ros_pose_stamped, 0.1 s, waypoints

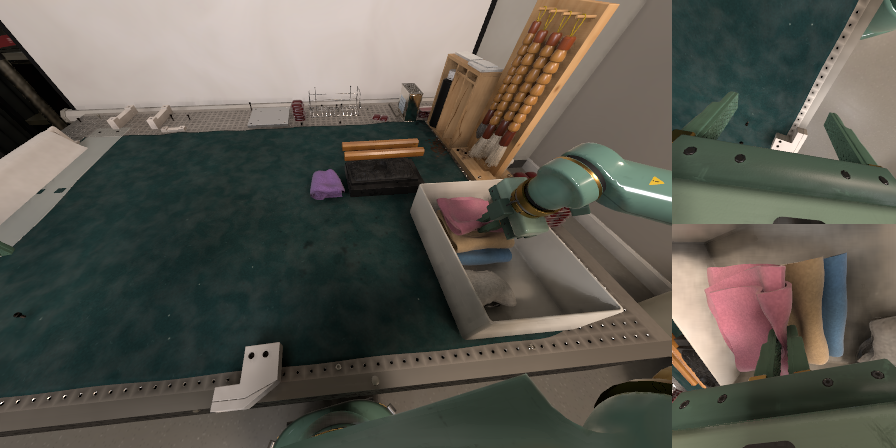R 424 -427 889, 34 -3 -94, -93 12 -35, 9. L 387 393 1033, 5 0 -100, -100 -1 -5, 106. Base. Camera 175 -17 1289, 63 -15 -76, -22 -97 0
right_pose: {position: {x: 0.4239, y: -0.4271, z: 0.8893}, orientation: {x: -0.651, y: 0.739, z: -0.128, w: 0.121}}
right_gripper: {position: 0.0093}
left_pose: {position: {x: 0.3870, y: 0.3926, z: 1.0328}, orientation: {x: -0.712, y: 0.702, z: -0.018, w: 0.017}}
left_gripper: {position: 0.1056}
base: {forward: 0.0000, left: 0.0000, turn_left: 0.000}

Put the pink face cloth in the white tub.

right_pose: {position: {x: 0.4135, y: -0.4265, z: 0.8799}, orientation: {x: -0.651, y: 0.738, z: -0.129, w: 0.122}}
right_gripper: {position: 0.0060}
left_pose: {position: {x: 0.3877, y: 0.3925, z: 1.0325}, orientation: {x: -0.713, y: 0.701, z: -0.017, w: 0.019}}
